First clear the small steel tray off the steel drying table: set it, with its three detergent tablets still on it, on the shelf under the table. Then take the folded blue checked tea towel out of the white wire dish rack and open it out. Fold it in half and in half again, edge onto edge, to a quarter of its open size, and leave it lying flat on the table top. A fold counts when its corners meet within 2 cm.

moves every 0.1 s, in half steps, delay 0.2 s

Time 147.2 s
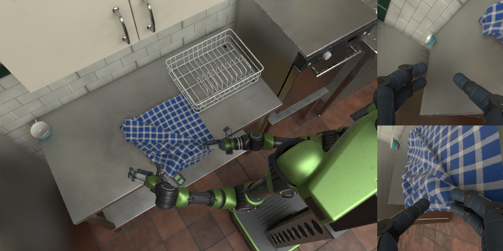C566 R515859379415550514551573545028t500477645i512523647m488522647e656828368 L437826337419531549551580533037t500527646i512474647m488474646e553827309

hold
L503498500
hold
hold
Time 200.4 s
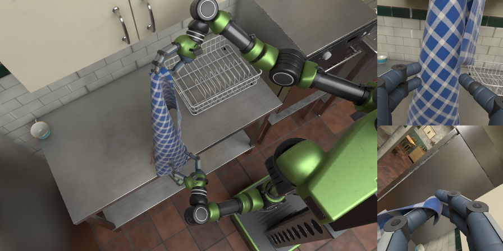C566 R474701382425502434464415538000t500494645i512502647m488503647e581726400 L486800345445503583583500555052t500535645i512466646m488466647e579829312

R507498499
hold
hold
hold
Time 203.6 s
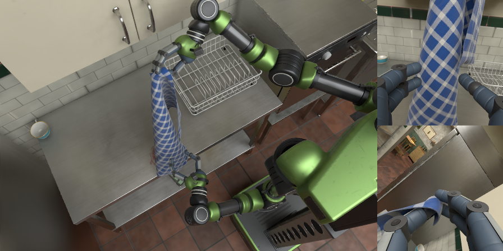C566 R474701382425502434464415538000t500494645i512502647m488503647e581727400 L486800344445504583583500555052t500535645i512466646m488466647e579829313

hold
hold
hold
hold
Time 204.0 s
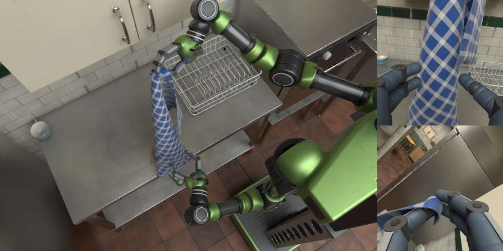C566 R474701382425502434464415538000t500494645i512502647m488503647e581727400 L486800344445504583583500555052t500535645i512466646m488466647e579829313

hold
hold
hold
hold
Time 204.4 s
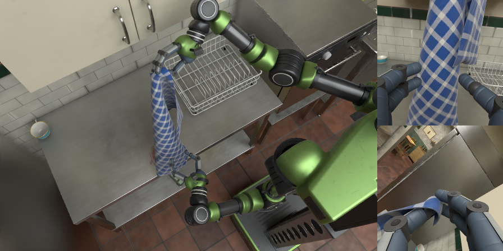C566 R474701382425502434464415538000t500494645i512502647m488503647e581727400 L486800344445504583583500555052t500535645i512466646m488466647e579829313

hold
hold
hold
hold
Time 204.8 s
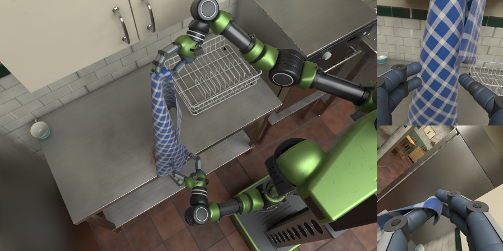C566 R474701382425502434464415538000t500494645i512502647m488503647e581727400 L486800344445504583583500555052t500535645i512466646m488466647e579829313

hold
hold
hold
hold
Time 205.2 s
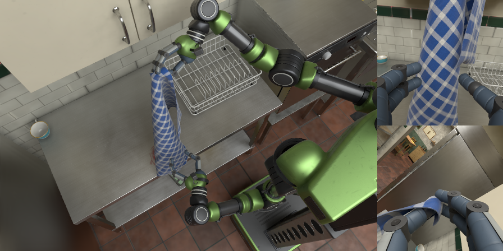C566 R474701382425502434464415538000t500494645i512502647m488503647e581727400 L486800344445504583583500555052t500535645i512466646m488466647e579829313

hold
L508490520496508499500t500495500i500505500m500505500
L514482543489514497500
L515476561484520496500m500505500
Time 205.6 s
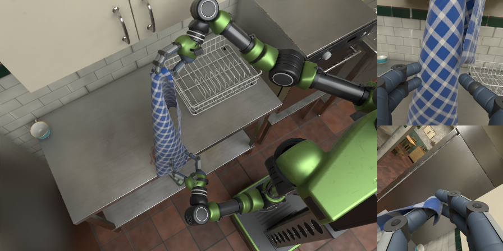C566 R474701382425502434464415538000t500494645i512502647m488503647e581727400 L486800344445504583583500555051t500535645i512466646m488466647e579829313

L513478568483520494500t500495500i500504500m500505500
L508482568485518493500i500504500m500504500
L503488564485516490500t500499500i500501500m500501500
L501492561485512490500t500495499i500504500m500505499
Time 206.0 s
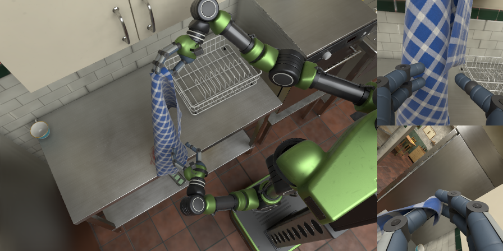C566 R474701382425502434464415538000t500494645i512502647m488503647e581727400 L488797355454512588589502546039t500529645i512471646m488473647e575829311

L499494554486510491500t500499500i500502500m500501500
L500496537t500496499i500503499m500504499
L501498518494504497500t500501500i500501500m500499500
Lt500501501
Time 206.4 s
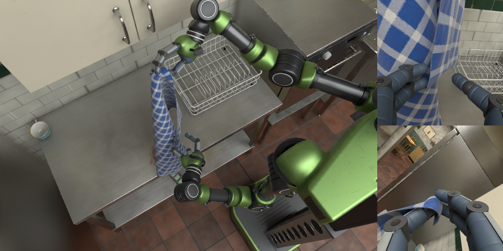C566 R474701382425502434464415538000t500494645i512502647m488503647e581727400 L487796365461523589592500539033t500525645i512475646m488476646e568829310

hold
hold
hold
hold
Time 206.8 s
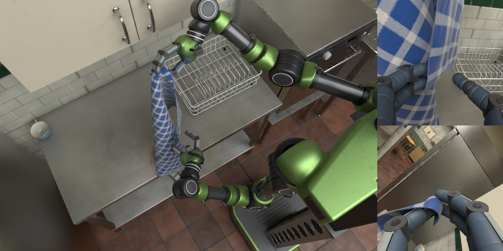C566 R474701382425502434464415538000t500494645i512502647m488503647e581727400 L487797366463525590592500538034t500526646i512475646m488475646e565828311

hold
hold
hold
hold
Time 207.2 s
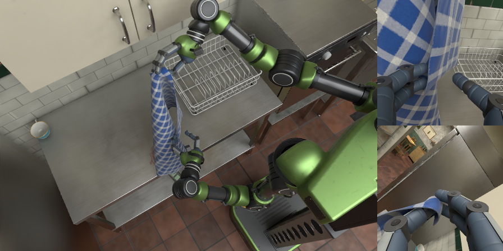C566 R474701382425502434464415538000t500494645i512502647m488503647e581727400 L487797366463524590592500538034t500526646i512475646m488475646e565828311

hold
hold
hold
hold
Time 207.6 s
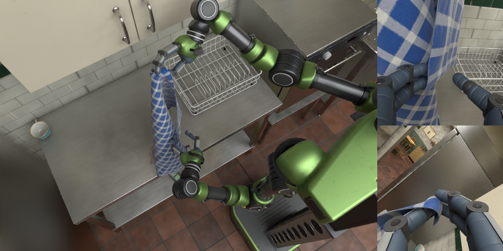C566 R474701382425502434464415538000t500494645i512502647m488503647e581727400 L487797366463524590592500538034t500526646i512475646m488475646e565828311

hold
hold
hold
hold
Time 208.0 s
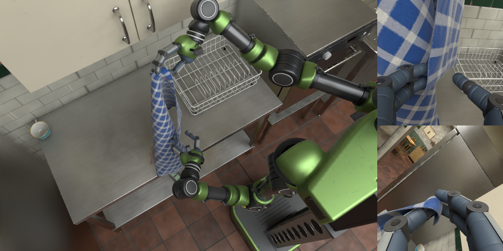C566 R474701382425502434464415538000t500494645i512502647m488503647e581727400 L487797366463524590592500538034t500526646i512475646m488475646e565828311

hold
hold
Lt500497500i500501501m500502501
Lt500494500i500504501m500504501
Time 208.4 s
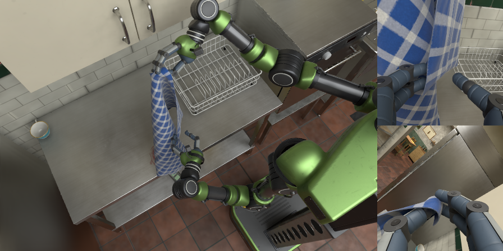C566 R474701382425502434464415538000t500494645i512502647m488503647e581727400 L487797366463524590592500538034t500526646i512475646m488475646e565828311

Lm500505500
Lt500494500i500506500m500506500
Lt500494500i500506500m500506500
Lt500494500i500506500m500506500
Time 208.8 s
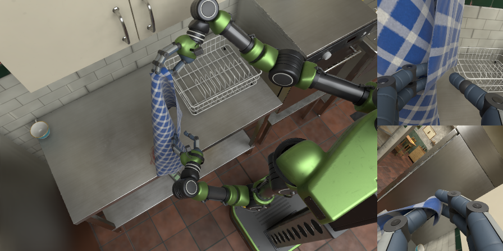C566 R474701382425502434464415538000t500494645i512502647m488503647e581727400 L487797366463524590592500538025t500521646i512479647m488479647e565828311

Lt500494500i500506500m500506500
Lt500494500i500506500m500506500
Lt500494500i500506500m500506500
Lt500494500i500506500m500506500
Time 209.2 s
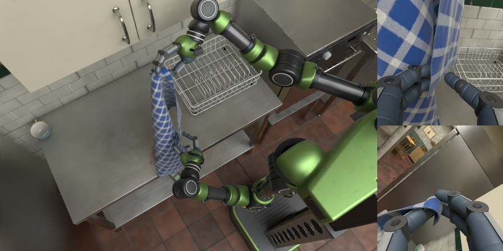C566 R474701382425502434464415538000t500494645i512502647m488503647e581727400 L487797366463524590592500538011t500514646i512486647m488486647e565828311

Lt500494500i500506500m500506500
Lt500494499i500507499m500506499
Lt500494499i500507499m500507499
Lt500498499i500508499m500507499
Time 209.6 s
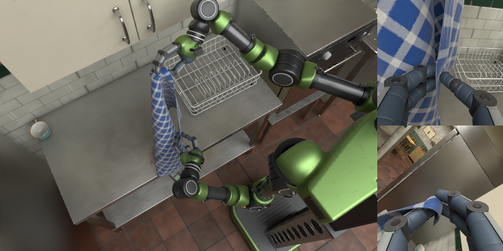C566 R474701382425502434464415538000t500494645i512502647m488503647e581727400 L487797366463524590592500538000t500508646i512491648m488492648e565828311

Lt500497499i500506499m500505499
Lt500489495i500509496m500508496
Lt500480491i500514493m500514493
Lt500474486i500520489m500519490
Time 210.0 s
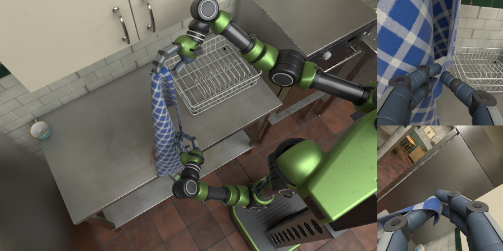C566 R474701382425502434464415538000t500494645i512502647m488503647e581727400 L487797366463524590592500538000t500509647i512494649m488494648e565828311

Lt500476486
hold
hold
hold
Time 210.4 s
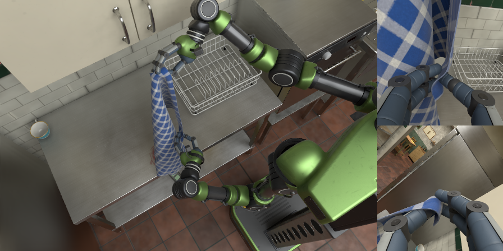C566 R474701382425502434464415538000t500494645i512502647m488503647e581727400 L487797366463524590592500538000t500506646i512494648m488494647e565828311

hold
hold
R517514495503506500500 L492498489497496511500
R528530489507512502500 L479496476493492521500
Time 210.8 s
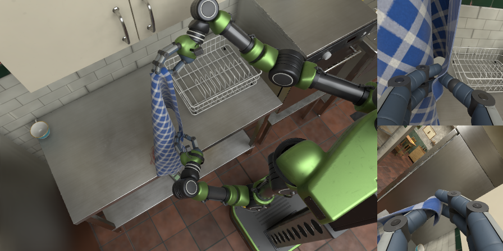C566 R474701382425502434464415538000t500494645i512502647m488503647e581727400 L487797366463524590592500538000t500506646i512494648m488494647e565828311

R543554484511516500500 L464496460490488530500
R553566479511516500500 L454496453488486534500i500519490
R558574480510518499500 L448496447487484535500
R560576478510520499500 L447496446484482535500
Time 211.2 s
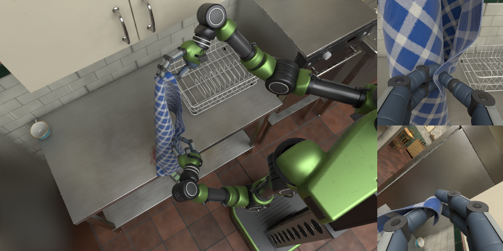C566 R478707381421505439466413537000t500494645i512502647m488503647e580740399 L483796362456523587590512542000t500506646i512494648m488494647e564828310

R561576480511522500500 L446494444484482535500
R560578478510524502500 L447496446481484535500
R560578478510524502500 L446496444480484537500
R558580477508524500500 L446496444478486535500
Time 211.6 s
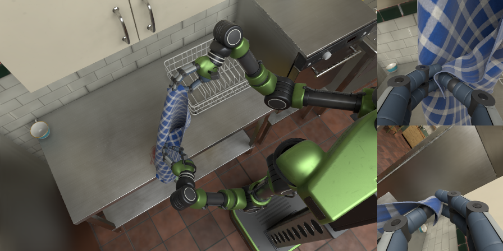C566 R487720378414509450470411535000t500494645i512502647m488503647e583762395 L473796353443520580581534548000t500505646i512494648m488495647e561828309

R557580478508526500500 L444498443476488535500
R554584478508526500500 L446500444474490534500
R551586478507526499500 L447502446471490534500
R547588477509524497500 L451504447471492531500
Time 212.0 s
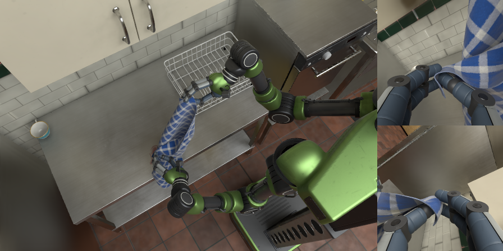C566 R496734375407511464476410535000t500494645i512502647m488503647e590781389 L463796343434517573568556548000t500505646i512494648m488495647e557827308

R544592477509524494500 L451506447469494528500
R540598475509522492500 L453510448467494526500
R536604474509522489500 L453514448464496524500
R531608472509522489500 L455518449464496521500
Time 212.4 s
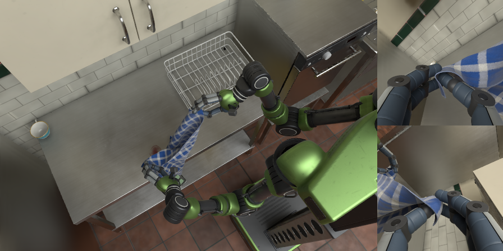C566 R504750371403514478479408534000t500494645i512502647m488503647e599796381 L453797334428517568554574539000t500505646i512494648m488495647e552826306

R527612473510522487500 L458520449464498518500
R524612473510522487500 L461522451466498517500
R522614473510520487500 L462522453464498515500
R520614472510518487500 L462524453466496514500
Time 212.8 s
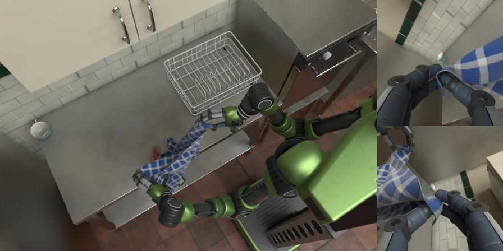C566 R508769367403521492477408532000t500494645i512502647m488503647e610808373 L445800325425521563544587523000t500505646i512494648m488495647e547825304

R520616472510518487500 L462524453467496512500
R520614475510518487500 L462526453470496512500
R520612475511516489500 L464524454470496512500
R519606476513516490500 L465522456470496512500
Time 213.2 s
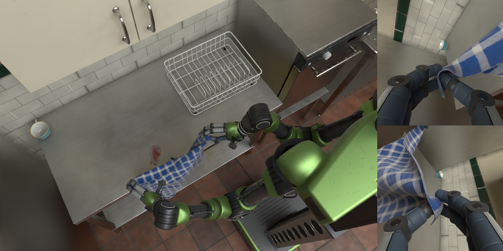C566 R511788363404529504474408529000t500494645i512502647m488503647e621816367 L438805317422527557536593506000t500505646i512494648m488495647e544824303

R517590478514514495500 L471518464470498512500
R514566483514514500500 L479514473473500512500
R510538490 L490506484481502510500
L497502491489500506500
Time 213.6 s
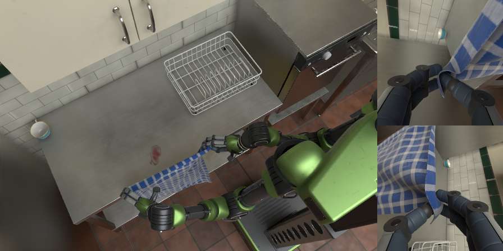C566 R514806359407533515472407525000t500494645i512502647m488502647e630821363 L432809310420530551529595490000t500505646i512494648m488495647e542823302

R504502499501502501500
L503498500
hold
R504498499
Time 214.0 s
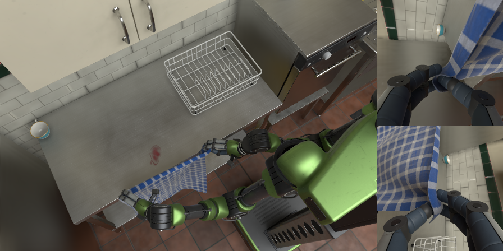C566 R514809359407531519474406523000t500494645i512502647m488502647e634822362 L431810309419531549526595484000t500505646i512494648m488495647e542823302

hold
hold
R501498499
hold
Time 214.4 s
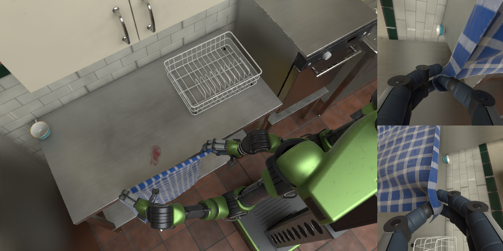C566 R514809359407531519474406523000t500494645i512502647m488502647e634822362 L431810309419531549527595484000t500505646i512494648m488495647e542823302

hold
hold
hold
hold
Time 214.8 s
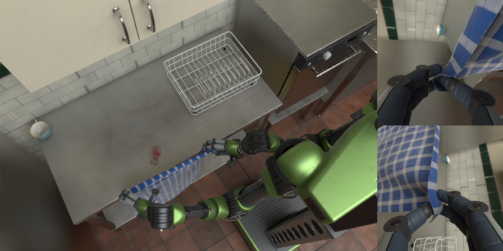C566 R514809359407531519474406523000t500494645i512502647m488502647e634822362 L431810309419531549527595484000t500505646i512494648m488495647e542823302

hold
hold
hold
hold
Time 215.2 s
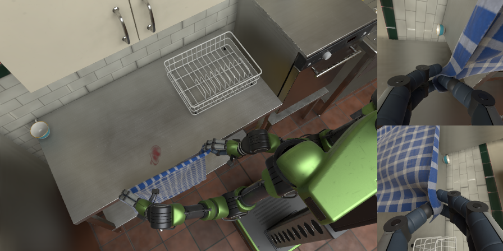C566 R514809359407531519474406523000t500494645i512502647m488502647e634822362 L431810309419531549527595484000t500505646i512494648m488495647e542823302

hold
hold
hold
hold
